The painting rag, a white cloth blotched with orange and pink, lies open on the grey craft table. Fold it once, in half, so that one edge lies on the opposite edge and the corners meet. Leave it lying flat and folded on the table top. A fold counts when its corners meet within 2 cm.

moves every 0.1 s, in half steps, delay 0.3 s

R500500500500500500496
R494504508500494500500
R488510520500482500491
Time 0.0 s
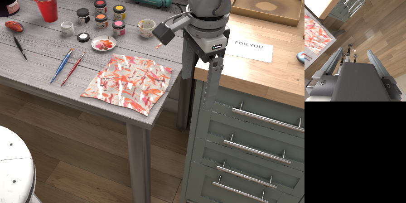C547 R523617364500600500539500408080e447518349

R482516531500472500500
R475518536500468500495
R474520537500466500500
R475520539500464500495
R475520539500464500500
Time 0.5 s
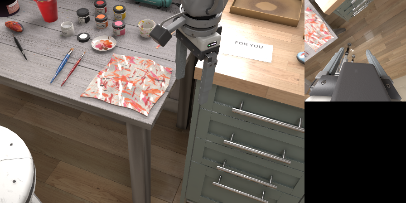C547 R521619368500600500549500413071e447517349

R475520539500464500495
R475520539500466500500
R475522539500466500495
R475522539500464500500
R475524536500464500495
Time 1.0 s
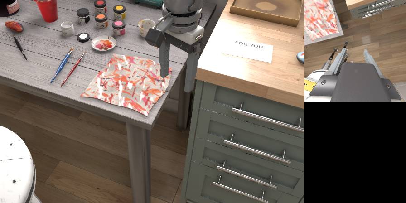C547 R513625379500600500577500436056e446517351

R477526538500466500500
R477526538500466500496
R475528536501466502500
R475530536501466502497
R478534536500464500500
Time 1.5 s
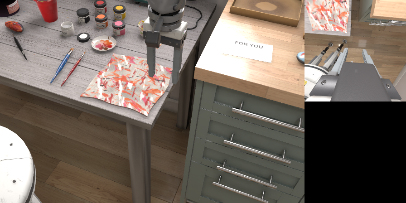C547 R507632390500600499593500464042e446518354

R477536538500464500497
R477538535502466499500
R479542534502466499500
R480548532500466500500
R480556532500466500500
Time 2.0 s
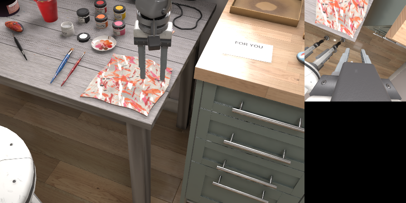C547 R501640399500600500600500496036e450521358

R484552524500470500500
R489540517500480500497
R493524511500488500497
R497512505
hold
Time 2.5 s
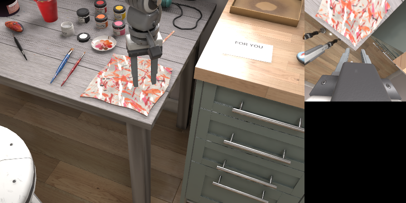C547 R496654407500600500597500525035e455527364

hold
R502502499
R500516500500498500500
R500532500
R501554502
R503570500502498499500
